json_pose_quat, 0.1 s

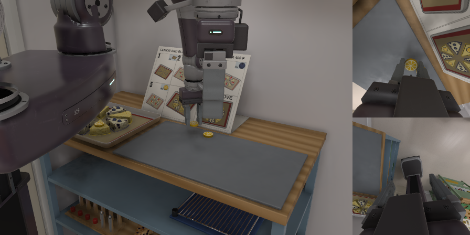R 349 -33 325, 0 0 -100, 0 -100 0, 94. L 291 524 54, 0 0 -100, 94 35 0, 34. Base. Camera 342 -503 480, -10 92 -37, 99 11 -1
{"right": {"position": [0.349, -0.033, 0.325], "rotation": [0.001, 1.000, 0.000, -0.001], "gripper": 0.094}, "left": {"position": [0.291, 0.524, 0.054], "rotation": [0.001, 0.571, 0.821, 0.001], "gripper": 0.034}, "base": [0.000, 0.000, 0.000]}

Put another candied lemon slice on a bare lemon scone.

{"right": {"position": [0.348, -0.033, 0.325], "rotation": [0.000, 1.000, 0.000, -0.001]}, "left": {"position": [0.291, 0.523, 0.063], "rotation": [0.001, 0.571, 0.821, -0.001], "gripper": 0.032}}
